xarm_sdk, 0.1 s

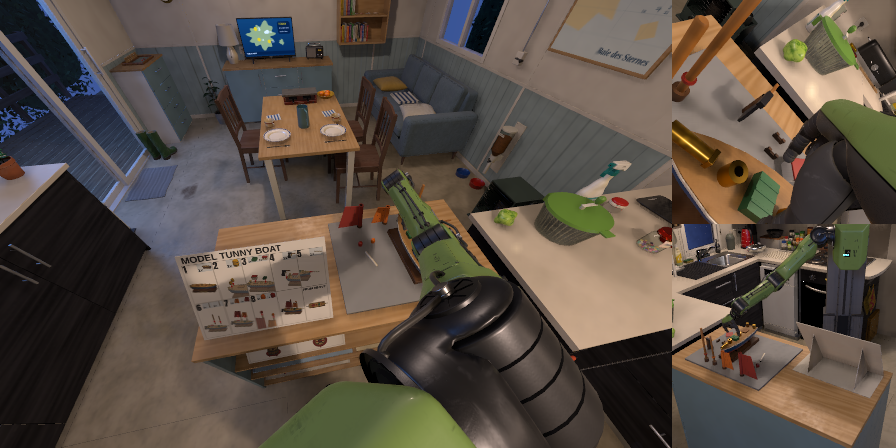R 380 -621 147, -24 11 -96, -40 -92 0, 40, tips 15 9 124, 15 84 125, 7 43 74, -10 40 66. Base. Head -37 49. Camera 112 -47 794, 53 -39 -75, -60 -80 0
arm.set_servo_cartesian([380.2, -621.5, 147.2, -179.7, 15.2, -23.6])
arm.set_gripper_position(352)
arm.move_thumb(15.3, 9.2, 124.4)
arm.move_index(14.9, 84.2, 125.3)
arm.move_middle(6.6, 43.5, 74.1)
arm.move_ring(-9.9, 40.2, 66.0)
base.move(0.0, 0.0, 0.0)
head.move(-36.8, 48.8)

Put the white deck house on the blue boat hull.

arm.set_servo_cartesian([375.9, -626.4, 146.9, -181.0, 14.5, -23.4])
arm.move_thumb(15.2, 9.3, 124.4)
arm.move_index(15.0, 84.4, 125.3)
arm.move_middle(6.6, 44.2, 73.5)
arm.move_ring(-9.9, 40.2, 66.1)
head.move(-36.7, 48.9)
